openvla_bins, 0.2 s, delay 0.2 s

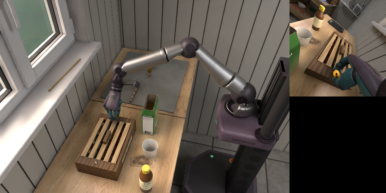R -145 99 1271, 1 72 69, -35 65 -67, 20, tips 15 28 124, 24 63 125, 7 63 125, -10 41 57, -22 41 51. Base. Camera 1052, -1 -72 -69

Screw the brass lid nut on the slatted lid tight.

127 129 128 128 169 168 14 128 128 128 128 128 128 128 128 128 128 128 128 128 128 128 128 128 128
